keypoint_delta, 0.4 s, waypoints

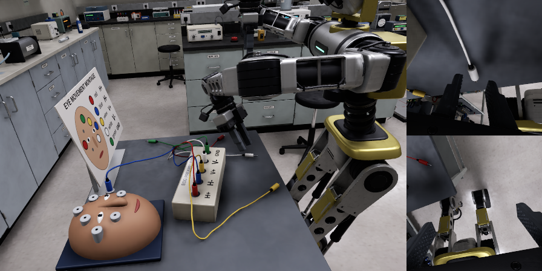R 147 210 1003, 0 100 0, 6 0 100, 110. L 108 446 755, 43 85 -31, 57 1 82, 32. Base. Camera 487, -2 48 88, 100 5 0

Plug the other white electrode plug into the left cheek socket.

R500500500 L505518482497503525511503517 B500500500
